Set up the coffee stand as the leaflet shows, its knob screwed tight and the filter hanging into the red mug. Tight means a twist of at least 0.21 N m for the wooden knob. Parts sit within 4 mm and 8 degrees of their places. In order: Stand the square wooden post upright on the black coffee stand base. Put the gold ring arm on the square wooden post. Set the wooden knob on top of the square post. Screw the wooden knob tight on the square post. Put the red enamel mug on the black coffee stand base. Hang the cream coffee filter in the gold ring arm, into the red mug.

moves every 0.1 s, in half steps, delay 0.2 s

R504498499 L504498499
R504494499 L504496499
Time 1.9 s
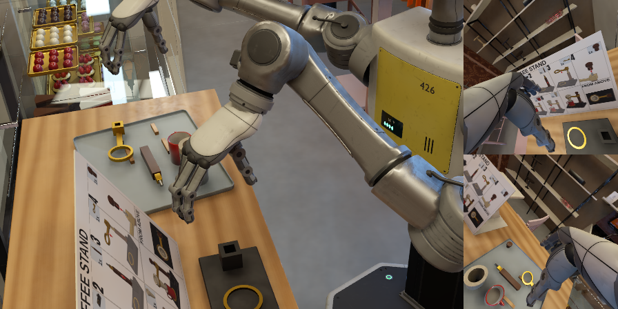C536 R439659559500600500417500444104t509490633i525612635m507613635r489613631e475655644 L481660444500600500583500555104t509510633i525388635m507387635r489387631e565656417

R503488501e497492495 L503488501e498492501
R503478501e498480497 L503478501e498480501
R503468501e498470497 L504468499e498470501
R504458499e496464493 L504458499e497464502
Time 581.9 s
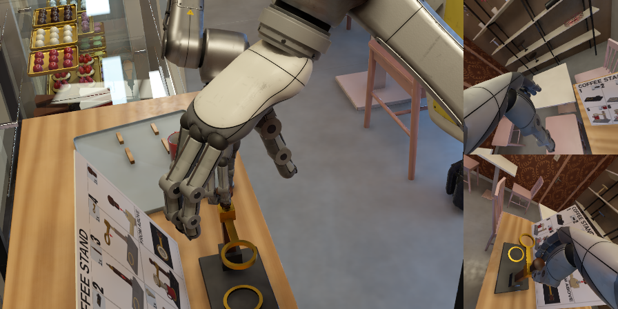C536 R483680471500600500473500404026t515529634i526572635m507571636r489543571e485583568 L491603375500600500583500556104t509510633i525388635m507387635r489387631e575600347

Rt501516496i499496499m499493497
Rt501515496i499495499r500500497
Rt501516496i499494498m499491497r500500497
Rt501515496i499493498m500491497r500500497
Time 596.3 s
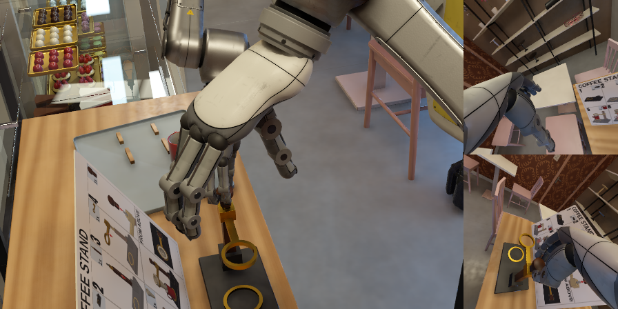C536 R483680471500600500473500404026t515529634i526571635m507571634r489544566e485583568 L491603374500600500583500556104t509510633i525388635m507387635r489387631e575600347

Ri500502500m500501500r500499502
Rr500499503
Rr500500504
Ri500501500r500500503
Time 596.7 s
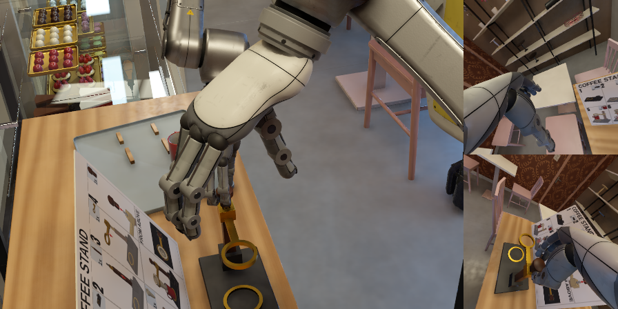C536 R483680471500600500473500404034t515526634i526575635m507575635r489544567e485583568 L491603374500600500583500556104t509510633i525388635m507387635r489387631e575600347

Rm500501500
Rt500502501i500497501m500498501r500500501
Rt500503501i500496501m500496501
Rt501504500i500495500
Rt501505500i500495499m500495500
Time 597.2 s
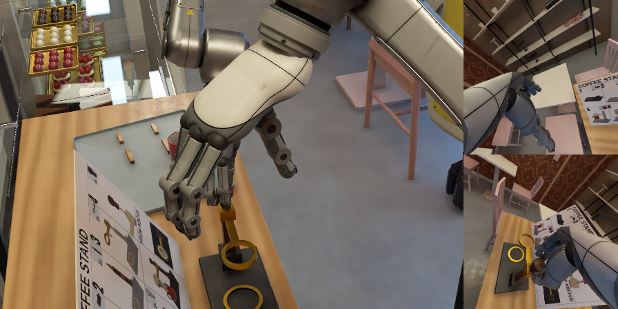C536 R483680471500600500473500404034t515526634i526576635m507576635r489543571e485583568 L491603375500600500583500556104t509510633i525388635m507387635r489387631e575600347

Rt500504499i499496499m500498499
Rt501511497i499494498m500496498r500500498
Rt502519494i498490497m500492496r500500497
Rt502523493i498489497m500490496r500500497
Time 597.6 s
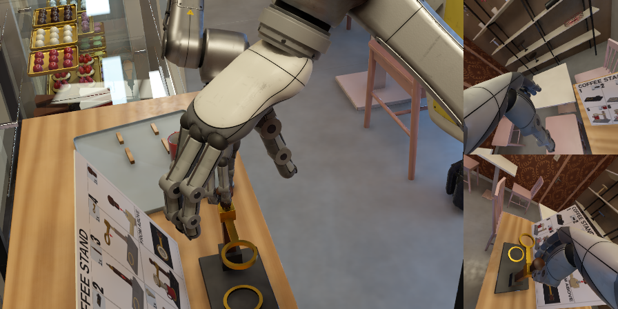C536 R483680471500600500473500404025t515530634i526570635m507571635r489544571e485583568 L491603375500600500583500556104t509510633i525388635m507387635r489387631e575600347

Rt502522493r500500497
Rt502522493i499488497r500500497
Rt502522493r500500497
Rt501520494i499489497r500501497
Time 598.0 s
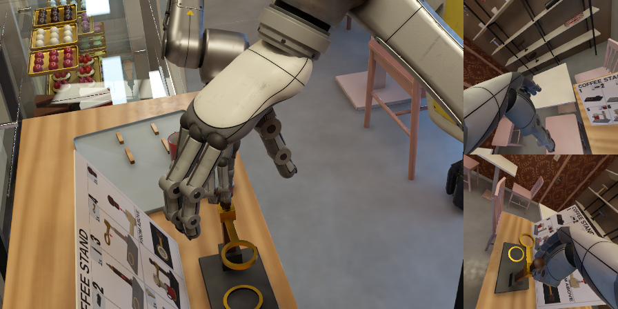C536 R483680471500600500473500404022t515532634i525569635m507570634r489544567e485583568 L491603375500600500583500556104t509510633i525388635m507387635r489387631e575600347

Rt501519494i498491497m499492497r500501497
Rt500510498i499495499m500496499r500500499
Rt500501500i500500501m501500500r500499502
Rt500499500i500501500m500501500
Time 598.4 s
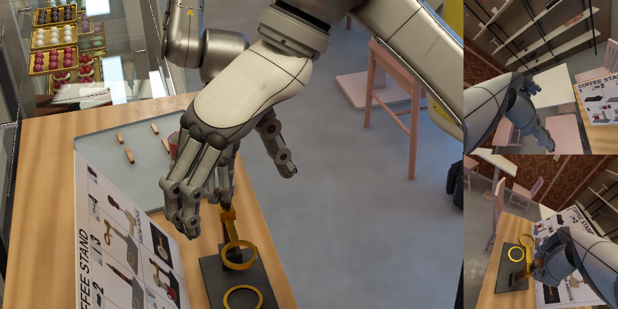C536 R483680471500600500473500404022t515531634i526569635m507570635r489544563e485583568 L491603375500600500583500556104t509510633i525388635m507387635r489387631e575600347

hold
Rt500500499i500501499m500501499
Rt500500499i500501500m500501500
Rt499496500i500505500m500505500
Rt499495500i500506500m500505501r500500503
Rr500500504
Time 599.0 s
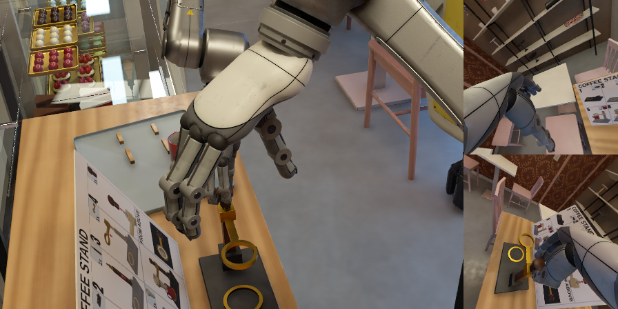C536 R483680471500600500473500404027t515528634i526571635m507572634r489544566e485583568 L491603374500600500583500556104t509510633i525388635m507387635r489387631e575600347

Rt500499500r500500504
Rr500500503
hold
hold
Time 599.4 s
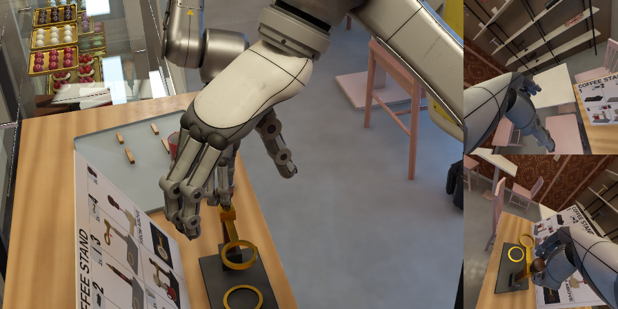C536 R483680471500600500473500404036t514525634i526576635m507576635r489543571e485583568 L491603374500600500583500556104t509510633i525388635m507387635r489387631e575600347

hold
Rt500503500i499497500m500497500
Rt501504500i499495500m500495500
Rm500495500
Rt500503500i500495500m500495500
Rt500503500
Rt500500501
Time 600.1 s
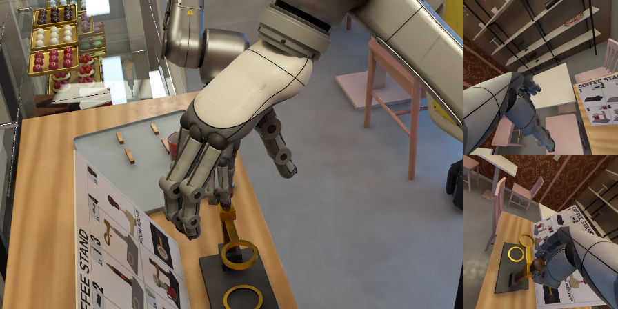C536 R483680471500600500473500404028t515528634i525572635m507572635r489543571e485583568 L491603374500600500583500556104t509510633i525388635m507387635r489387631e575600347

Rt500506498i500498499m500497498r500500499
Rt501515496i499494498m500493497r500500497
Rt502520494i499492497m499491496
Rt501519495r500500497
Rt501519494i499491497m499491496r500500497
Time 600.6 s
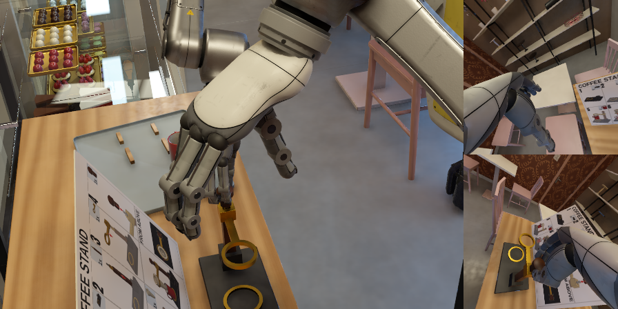C536 R483680471500600500473500404022t515531634i526569635m507569635r489543568e485583568 L491603375500600500583500556104t509510633i525388635m507387635r489387631e575600347

Rt501510498i499496499m500496499r500500499
Rt500499500i499500500m501500500r500500502
Ri500501500m501501500r500500502
Rt500499500i500501500
Ri500501500m500501500
